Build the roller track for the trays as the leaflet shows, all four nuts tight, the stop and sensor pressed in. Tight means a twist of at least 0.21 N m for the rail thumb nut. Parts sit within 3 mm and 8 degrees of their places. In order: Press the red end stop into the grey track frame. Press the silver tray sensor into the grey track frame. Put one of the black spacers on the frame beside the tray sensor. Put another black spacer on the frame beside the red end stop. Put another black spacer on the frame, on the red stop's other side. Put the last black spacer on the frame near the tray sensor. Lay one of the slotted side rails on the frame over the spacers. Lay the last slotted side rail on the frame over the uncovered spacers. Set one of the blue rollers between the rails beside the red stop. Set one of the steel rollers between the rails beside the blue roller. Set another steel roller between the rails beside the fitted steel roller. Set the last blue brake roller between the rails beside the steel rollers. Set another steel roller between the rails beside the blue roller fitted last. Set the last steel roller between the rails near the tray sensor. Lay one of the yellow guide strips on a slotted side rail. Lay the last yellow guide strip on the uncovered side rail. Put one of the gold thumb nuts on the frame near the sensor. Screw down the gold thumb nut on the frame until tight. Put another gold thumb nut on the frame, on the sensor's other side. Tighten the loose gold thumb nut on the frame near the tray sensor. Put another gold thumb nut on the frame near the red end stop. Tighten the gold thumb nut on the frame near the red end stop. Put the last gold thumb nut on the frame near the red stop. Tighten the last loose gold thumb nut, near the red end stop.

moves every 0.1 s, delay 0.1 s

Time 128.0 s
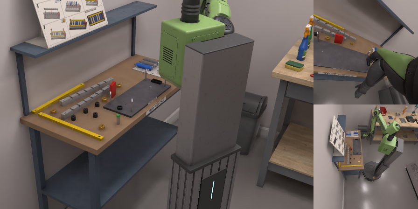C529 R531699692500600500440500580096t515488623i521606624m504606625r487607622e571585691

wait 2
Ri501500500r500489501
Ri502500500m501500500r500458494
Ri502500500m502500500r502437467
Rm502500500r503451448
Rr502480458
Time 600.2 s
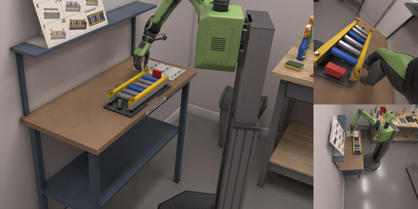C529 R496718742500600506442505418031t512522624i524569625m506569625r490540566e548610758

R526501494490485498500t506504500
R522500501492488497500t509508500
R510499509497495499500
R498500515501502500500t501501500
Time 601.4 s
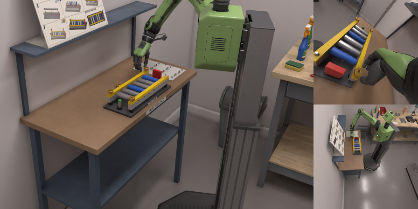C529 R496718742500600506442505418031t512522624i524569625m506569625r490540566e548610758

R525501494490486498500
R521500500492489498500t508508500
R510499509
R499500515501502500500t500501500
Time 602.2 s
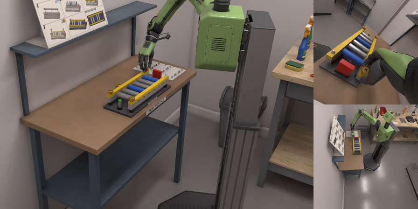C529 R499718746500600502446502416032t515524624i525573626m506570626r490540566e549611758

R489500490
R503500484499499500500m500501500
R516500483494490500500m500501500
R524501487490485499500
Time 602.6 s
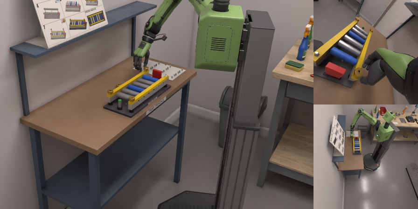C529 R496718742500600506442505419032t512522625i524569625m506569625r490540566e548610758

R526501494490486498500t506504500
R521500501492489498500t509508499
R509499509
R498500515501501500500t500501500
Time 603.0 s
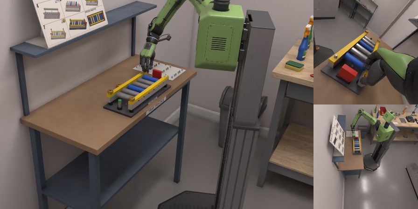C529 R505719740501600494458495409029t516525624i524569625m506570625r490540566e550612759

R486500516505509501500
R478499513509514502500m500499500
R475499506510515502500m499494499
R478499499509513501500
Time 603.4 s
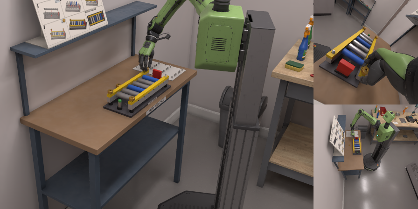C529 R499718746500600502446502416032t516525624i525574626m506571625r490540566e550611758

R490500490504506500500m500499500
R503500484499498500500
R515501483494491500500
R523501486491486499500
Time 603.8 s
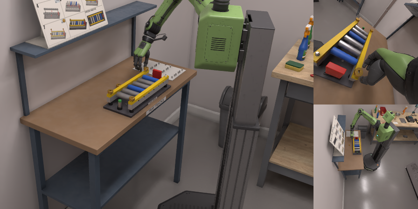C529 R496718742500600506442505418031t512522625i524569625m506569625r490540566e549610758

R526501493490485498500
R522500501491488497500t508508500
R510499510496495499500
R500500514501501500500t501501500
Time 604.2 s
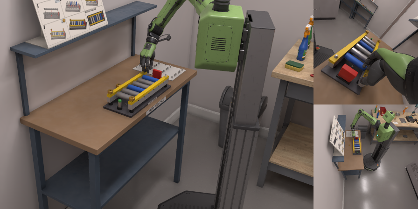C529 R505719740502600494458495409029t516524625i524569625m506569625r490540566e550613759

R497500511t499500500
R498500505501501500500t499499500
hold
Rm499496499
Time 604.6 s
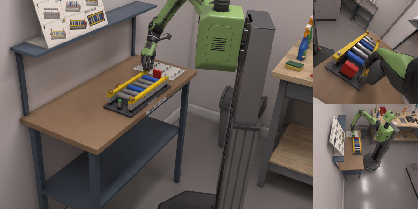C529 R505719743502600495457496410031t515525625i524569625m507573626r490540566e551613759

R497501503501502500500m499495499
R487500507505508501500
R476498511509514502500m499493498
R473498507510515502500
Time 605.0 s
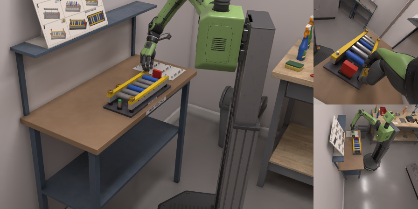C529 R502719745501600499451499413033t515524625i524571626m507574627r490540566e550612759

R477499500509513502500
R490500490504506501500m500501501
R503500484499498500500m500503501
R515500483494491500500
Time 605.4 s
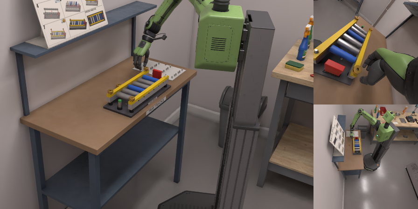C529 R495718744500600508439507421029t515524625i524569625m506567625r490540566e548609758

R523501487491486499500
R525501494490486498500t505503500
R522500501491489497500t508507499
R510499510497495499500t504506499
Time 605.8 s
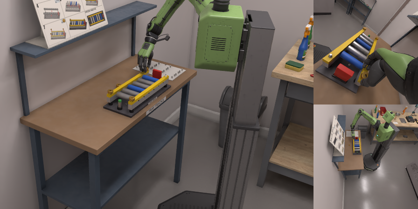C529 R503719740501600496455497411032t514522625i524569625m506569625r490540566e550612759

R498500515501501500500t501502500
R486500515506508501500t499500500
R477499513509514502500t499499500
R475499507510515502500m500494499
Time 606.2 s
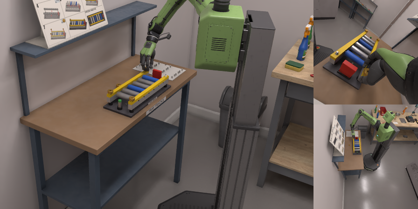C529 R501718745501600499451499413032t516525624i525572626m506573626r490540566e550612759

R478499500509513501500
R489500490
R503500483499499501500m500501500
R516501483494490500500m500501500
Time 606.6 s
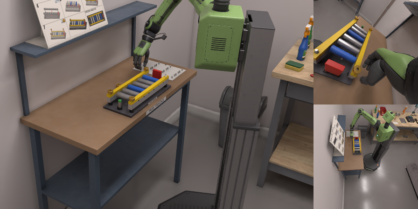C529 R495718744501600508439507421029t515524624i524569625m506569625r490540566e548609758

R523501488491485499500
R525501494490486498500
R522500501491489497500t508507500
R510499509496495499500t505506500
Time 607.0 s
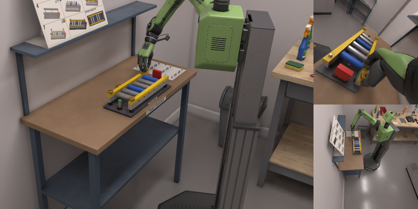C529 R503719740501600496455497411032t514522624i524569625m506570625r490540566e550612759

R498500515501502500500t501502500
R486500516506509501500t499500500
R477499513509513502500t498499500
R475499507510515502500m499493499
